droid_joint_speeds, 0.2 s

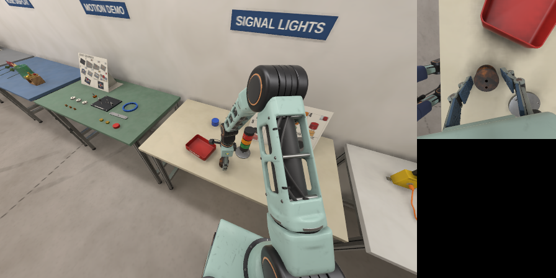R joints -28 50 4 104 -7 27 104, 443 247 31, 0 0 -100, 92 38 0, 78. Torso joints 429. Base. Camera -8 165 762, 61 25 -76, 38 -93 0

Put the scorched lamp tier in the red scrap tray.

[-0.02, 0.01, -0.02, 0.00, 0.03, -0.02, -0.02, 0.43, -0.001, 0.000, 0.000, 0.00]
